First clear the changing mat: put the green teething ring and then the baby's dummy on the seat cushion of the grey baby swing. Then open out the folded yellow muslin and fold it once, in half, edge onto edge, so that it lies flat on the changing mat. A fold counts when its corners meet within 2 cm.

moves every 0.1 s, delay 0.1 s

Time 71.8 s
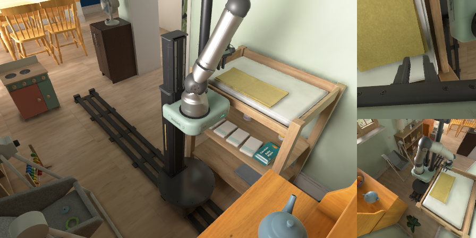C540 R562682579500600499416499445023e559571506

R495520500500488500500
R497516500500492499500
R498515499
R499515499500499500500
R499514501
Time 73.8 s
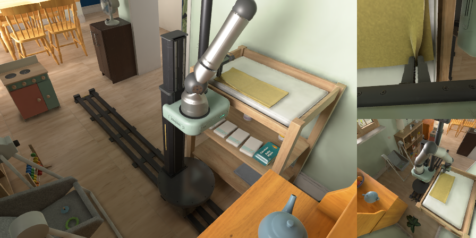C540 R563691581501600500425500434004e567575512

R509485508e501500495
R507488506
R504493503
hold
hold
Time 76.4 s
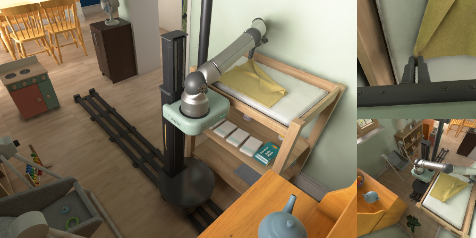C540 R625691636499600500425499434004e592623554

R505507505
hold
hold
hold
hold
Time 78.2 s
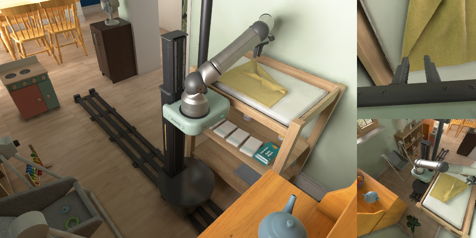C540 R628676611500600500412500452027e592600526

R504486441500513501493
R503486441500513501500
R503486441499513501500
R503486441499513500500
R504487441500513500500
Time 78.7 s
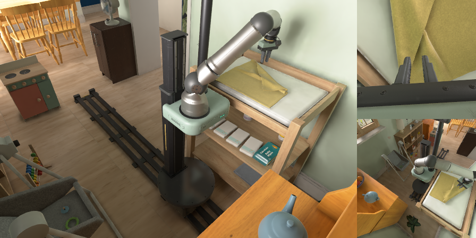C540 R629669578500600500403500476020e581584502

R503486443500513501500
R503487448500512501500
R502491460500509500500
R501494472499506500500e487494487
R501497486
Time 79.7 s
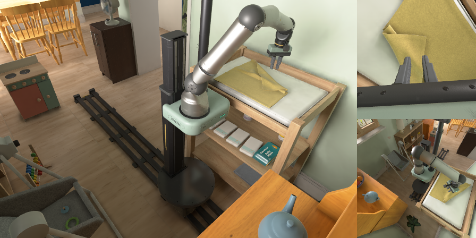C540 R631662548501600500400501499022e569576489

R492542501500509500500
R490549500500511500500
R491544500501509501500
R493534500501507500500
R496526500500504500500
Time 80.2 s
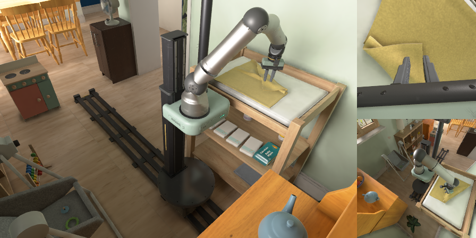C540 R626685548500600501401500515023e575580491

R498519500
R500516500
R500514501
R500509501
R500503500500500500490
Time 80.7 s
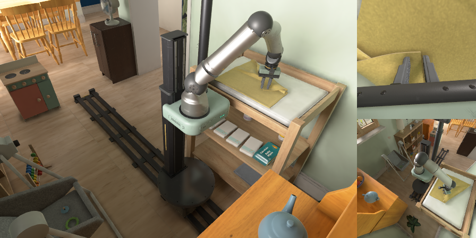C540 R626695548500600500402500517023e579583492

R500500499500500500490
R500501499500500500493
R500501499500500500493
R500501501
hold
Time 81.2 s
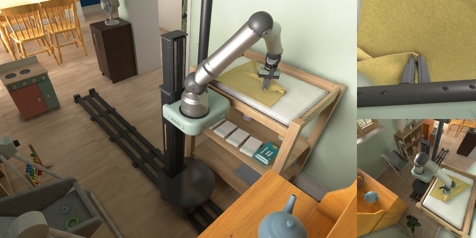C540 R626695548500600500402500517005e579583492

hold
hold
R500499500
R504494499
R509488498
R513484498
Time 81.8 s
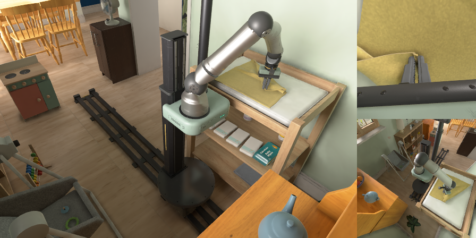C540 R627694548500600500402500518005e579583492

R513483498
R511485498
R509488498
R505493498
hold
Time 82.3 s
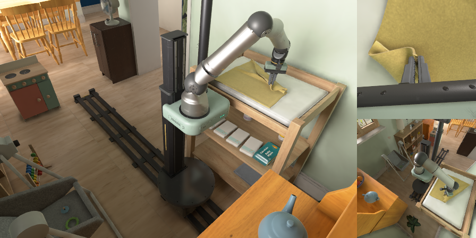C540 R633686547500600500402500517005e578582490

hold
hold
hold
R507492508500494500500
R515483516500488500500
R527479518500485500500
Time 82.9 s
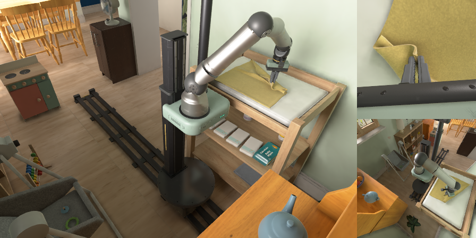C540 R636682550500600500400500508005e580584491

R537479517500483500500
R543485517500483500500
R545491516500483499500
R547498515500483499500
R548505515500483499500e532541521
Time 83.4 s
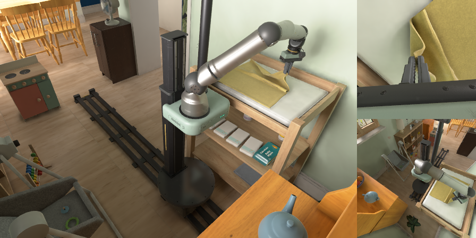C540 R660674559500600500403500476005e595599499

R546514515500482499500
R543521514500482499500
R536525512500484499500
R530527510500486499500
R522524507500488499500
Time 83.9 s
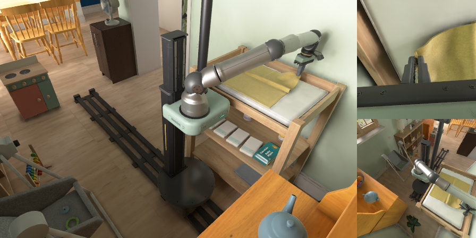C540 R681685566499600500416500446005e608623514

R515521505500490499500
R511518503500491499500
R510516503500493499527
R506509502500496499500
hold
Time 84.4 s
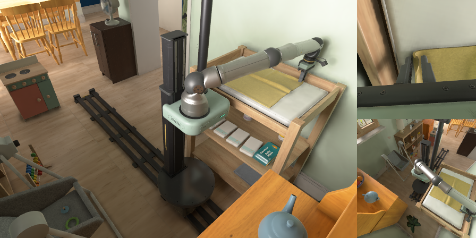C540 R688694568500600500424500434032e610633521

hold
R501499500500500500500
hold
hold
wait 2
R499489500
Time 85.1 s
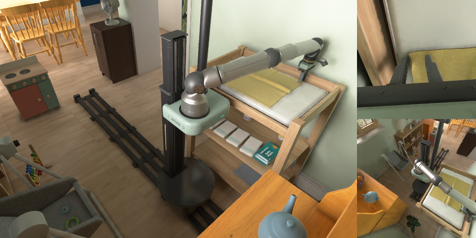C540 R688694568500600500425500434032e610633521

R497477499
R492472496500503500500
R487474491500508500500
R476476484500516500500
R465478479500522501497e483453456
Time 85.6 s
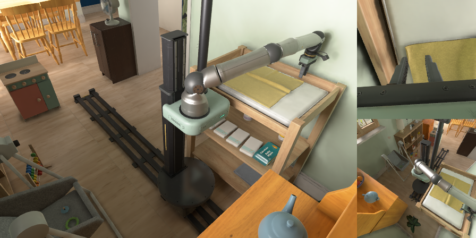C540 R683682565501600500419501442032e607619512

R459480475500525501500e478453456
R457482474500527501500
R455482473500527501500
R455481473501527501496
R456481473501527501500
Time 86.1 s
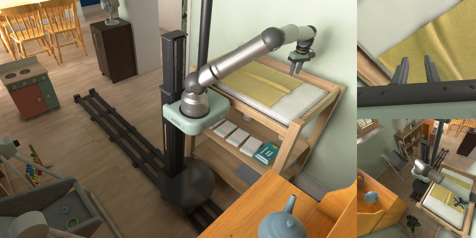C540 R660671551501600500401501487025e589592492

R456481473500527501495
R456481474500526501500
R456481474500526501500
R457481473500527501500
R457481473500527501500
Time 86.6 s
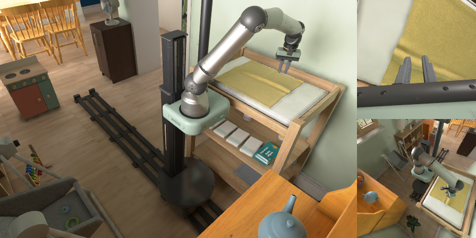C540 R635661536501600500408501538020e560572488

R458481475500525501500
R462483477500523501500
R471487483500518501500
R480491489500512500500
R491495494500506500500
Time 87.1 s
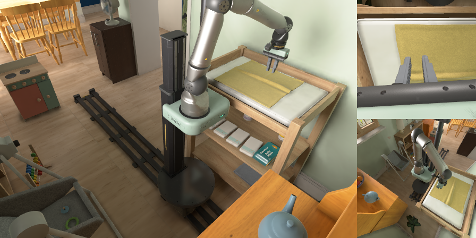C540 R615653524500600500432500573020e532563502

hold
hold
hold
R501512496500500500504
R504526490
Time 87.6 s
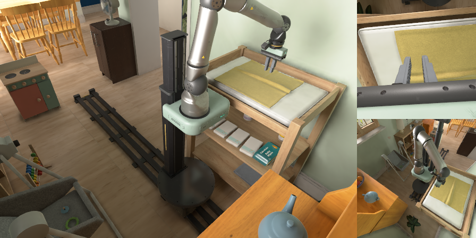C540 R613652523500600500434500575020e532563501

R507539485
R508548483
R509552482e537513467
R508551482e537515470
R506543485
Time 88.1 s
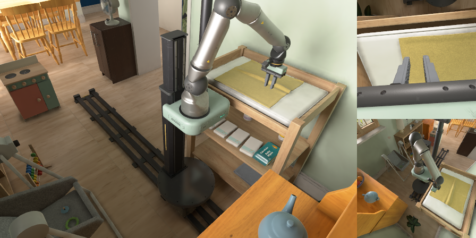C540 R617677514500600500434500575024e550568486

R504534490500500500500
R502525494
R501519497
R501515500
R501514500
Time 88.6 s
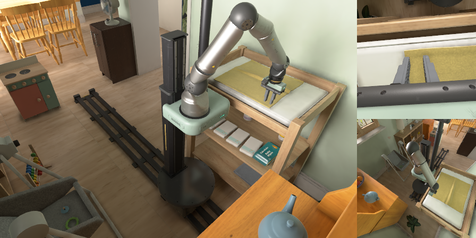C540 R619693510499600500434499575024e560573481

R501509500
R500502500500500500488
R499500499
R499501499500500500494
R500501500500501500494
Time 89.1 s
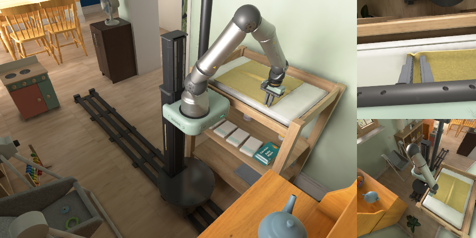C540 R619696510499600500434499575004e562574481

R501501500
R501501500500500500500
hold
hold
R500499501
R498492503
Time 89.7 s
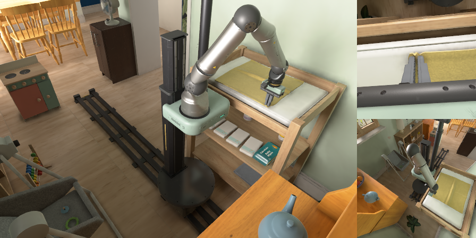C540 R619696510499600500434499576005e562574481

R495484506
R494480506
R495482505
R497490503
R499497501
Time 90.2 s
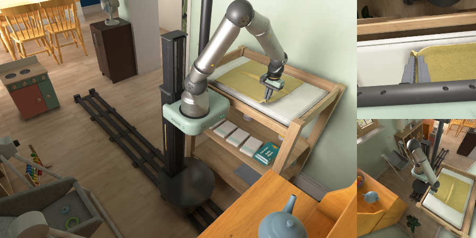C540 R617688512500600500434500576004e554570484

hold
hold
R492493509
R484486518500499500500
R476482526
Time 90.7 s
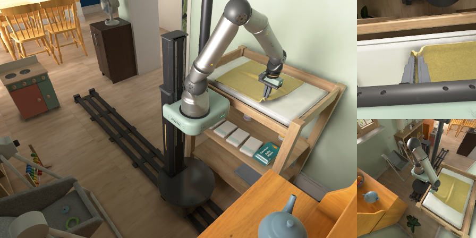C540 R613684517500600500434500575004e550568487

R472480531500499500500
R470480535
R468484536500499500500
R467489536
R467492537501499501500
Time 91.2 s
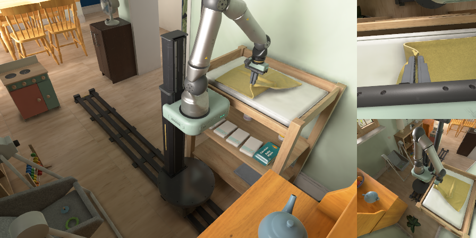C540 R596675536500600500433501574004e530563504

R467496538501498501500
R467501538
R467506537
R467510536500499500500
R468514536
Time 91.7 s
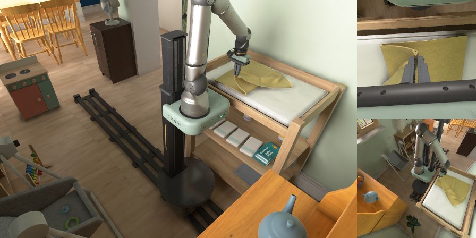C540 R578676556500600500431501573004e523562510

R470518534501499501500e552504480
R476521529501499501500
R479522524500499500500
R484520518500499500500
R488518513
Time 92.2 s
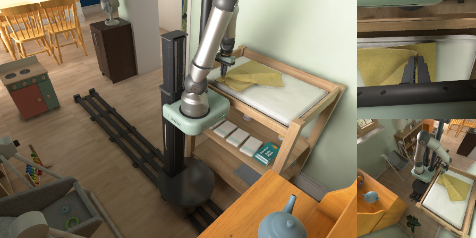C540 R565687571500600500430500571004e548566508

R490517510
R492514509501499500528
R496507506
R499501502
hold
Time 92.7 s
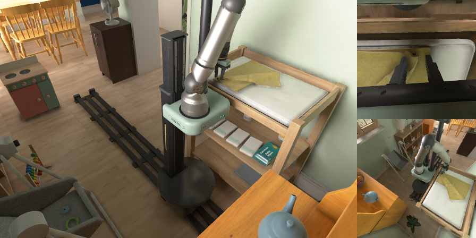C540 R561693575500600500429500571032e554569513

hold
hold
R501488500
R503476500
R509472499500501500500
R519474499500502500500
